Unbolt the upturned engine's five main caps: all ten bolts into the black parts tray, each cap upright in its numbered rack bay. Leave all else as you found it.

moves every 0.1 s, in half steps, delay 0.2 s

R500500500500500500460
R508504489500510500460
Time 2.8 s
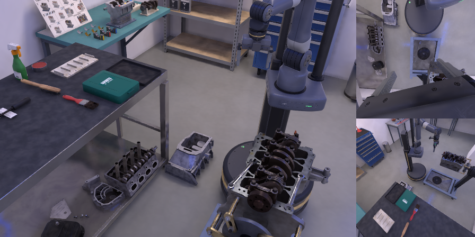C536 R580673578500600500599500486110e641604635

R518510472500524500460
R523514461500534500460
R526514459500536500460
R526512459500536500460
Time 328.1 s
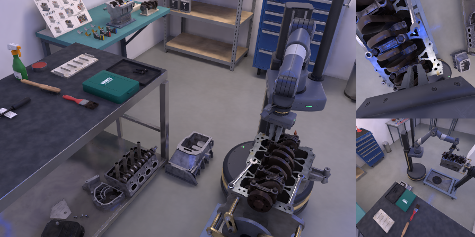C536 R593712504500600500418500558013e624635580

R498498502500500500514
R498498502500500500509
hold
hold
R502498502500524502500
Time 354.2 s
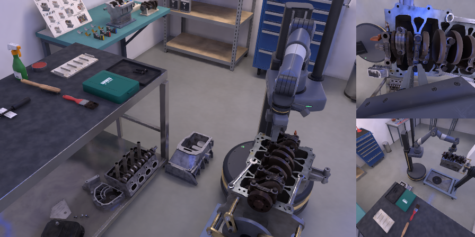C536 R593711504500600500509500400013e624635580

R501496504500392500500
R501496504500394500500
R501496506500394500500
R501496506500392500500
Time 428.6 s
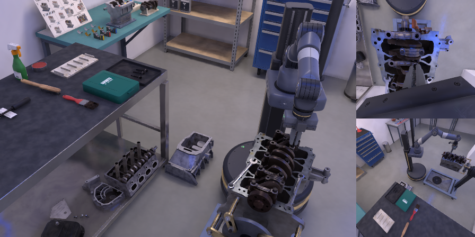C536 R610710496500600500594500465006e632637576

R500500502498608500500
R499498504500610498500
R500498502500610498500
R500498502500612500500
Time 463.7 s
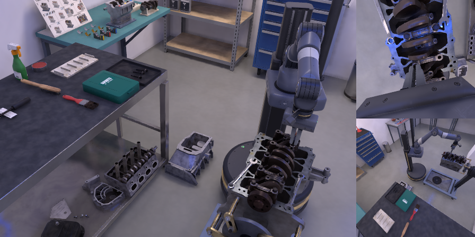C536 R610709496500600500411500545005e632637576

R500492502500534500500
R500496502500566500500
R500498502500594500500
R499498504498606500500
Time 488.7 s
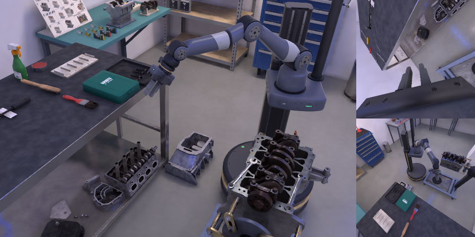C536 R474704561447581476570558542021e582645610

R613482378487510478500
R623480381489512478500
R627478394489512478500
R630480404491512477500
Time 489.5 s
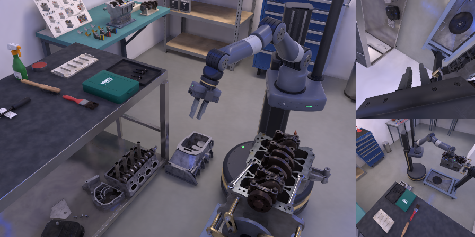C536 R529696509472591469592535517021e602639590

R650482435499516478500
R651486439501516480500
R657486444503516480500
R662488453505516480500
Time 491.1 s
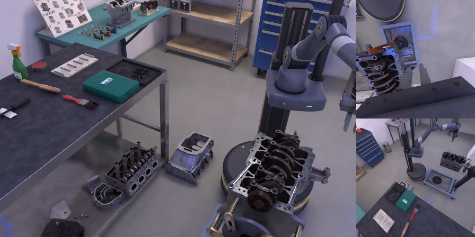C536 R662690493499600495593499464021e657630580

R532520518504506499500
R507508507
hold
R498498502
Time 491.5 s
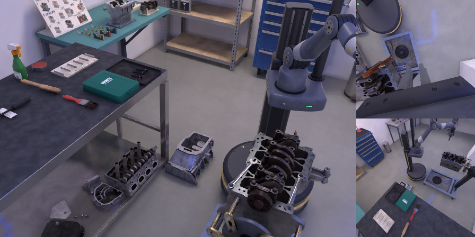C536 R676696498500600500590500457021e662630581

hold
B501505497
B502514492
B503525487
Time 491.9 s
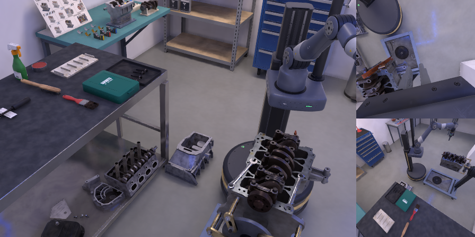C536 R676696498500600500590500457021e662630581

B504535482
B506544477
B507552473
B508558470
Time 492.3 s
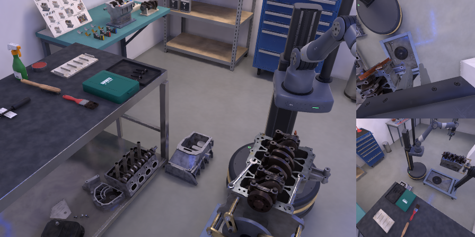C536 R681696493500600500588500452021e671630576

B509561467
B510566464
B510566465
B510568464
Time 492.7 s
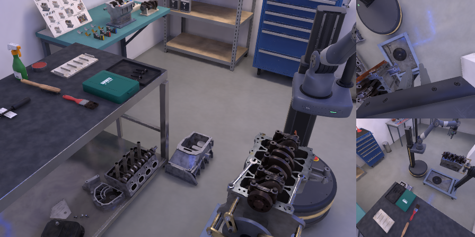C536 R690696483500600500583500444021e689630567

B510566465
B509563466
B508557470
B507551473
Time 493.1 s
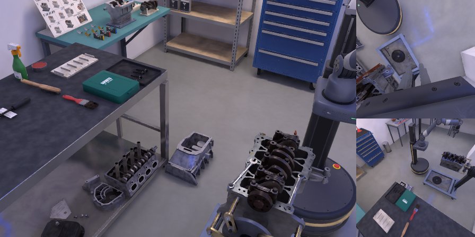C536 R699696471500600500576500436021e706630555

B506543477
B505535481
B504525486
B502515492
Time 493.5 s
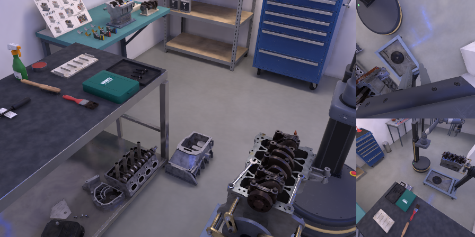C536 R704696462500600500572500430021e717630546

hold
hold
hold
hold
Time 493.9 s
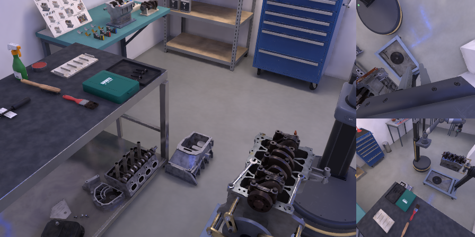C536 R705696461500600500571500429021e719630544

hold
B500501498
B500505492
B500509485
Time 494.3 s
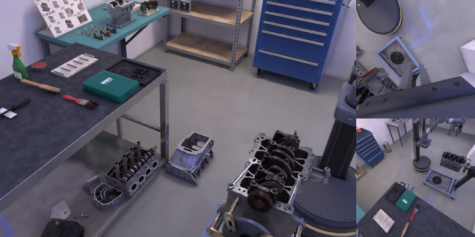C536 R705696461500600500570500429021e719630544

R500498502 B500514478
B500518472
B501522465
B501526459
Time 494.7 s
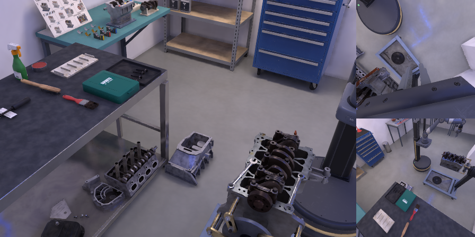C536 R698696460500600500565500424021e719630542

B501529453
B501533447
B502537441
B502540436
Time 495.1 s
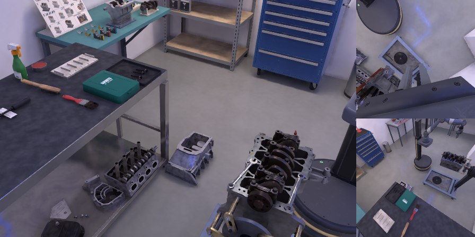C536 R688696461500600500555500416021e719630539

B503543431
B503545427
B503547425
B503549421
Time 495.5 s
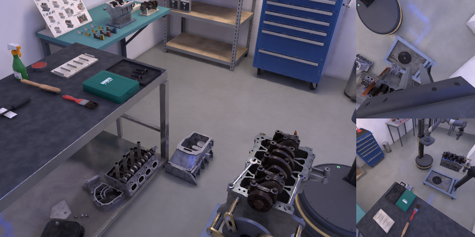C536 R672696464500600500537500407021e718630535

B503551418
B504551418
B504553415
B504553415
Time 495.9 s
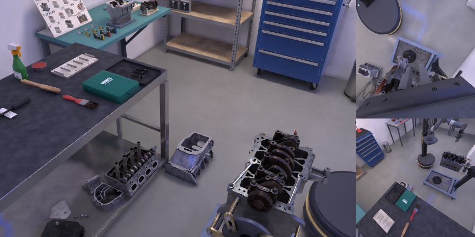C536 R654696472500600500513500401021e716630530

B504553415
B504553415
B503552417
B503550420
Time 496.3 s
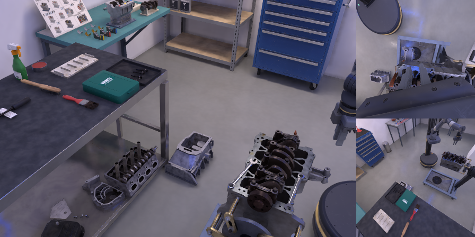C536 R638696485500600500487500401021e712630525

B504549420
B504547424
B503546426
B502543431
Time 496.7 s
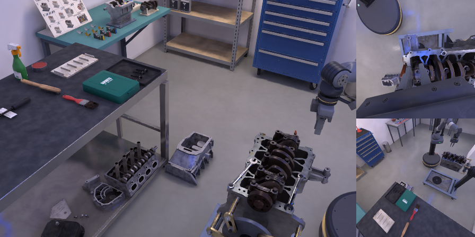C536 R626696501500600500464500407021e707630522

B502540435
B502537440
B502534446
B501532450
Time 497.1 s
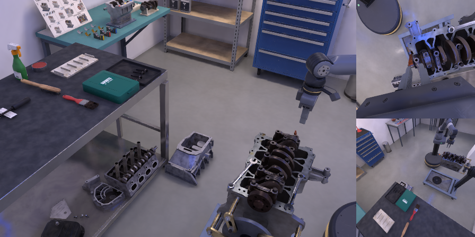C536 R619696515500600500447500415021e703630520

B501527457
B501523463
B501519469
B500515476
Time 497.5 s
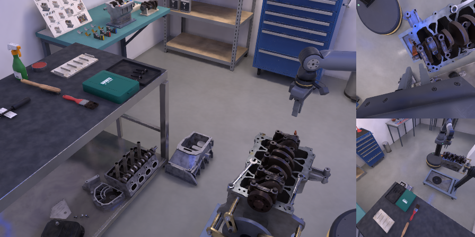C536 R616696526500600500436500423021e700630519

B500511482
B500506489
B500504496
B500509500
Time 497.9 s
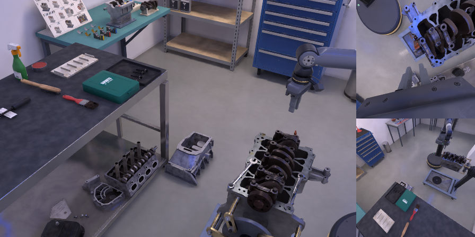C536 R615696531500600500431500427021e699630519

B501521501
B503535500
B503546500
B504555500
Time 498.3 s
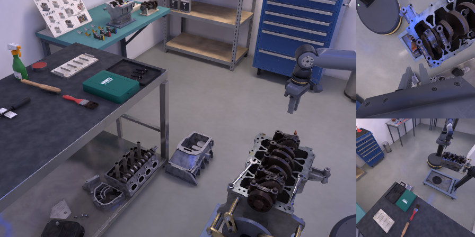C536 R612695524500600500431500427021e695630511

B504560500
B504562500
B504561500
B504556500
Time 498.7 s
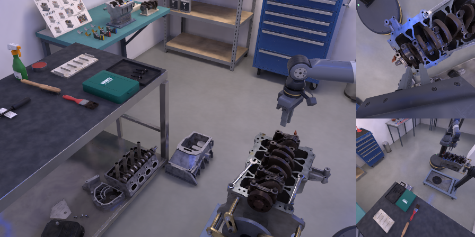C536 R599696501500600500431500427021e682630489

B503548500
B503538500
B502526500
B501512500
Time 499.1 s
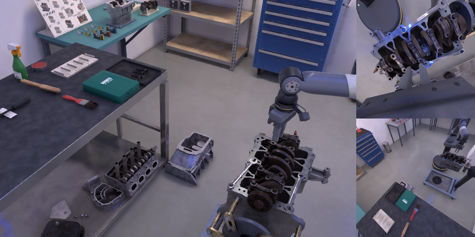C536 R588696483500600500431500427021e672630471

hold
hold
hold
hold
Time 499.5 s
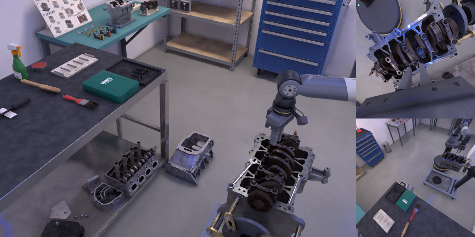C536 R587695481500600500431500427021e670630469

R499506506
R498514516500502500500
R493524523
R491530525500502500500
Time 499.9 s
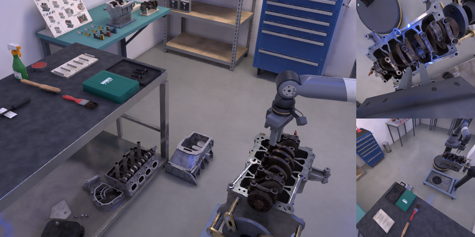C536 R586697482500600500431500428021e669631469

R493538523500504500500
R496540518
R499536510500502502500
R501524504500502502500
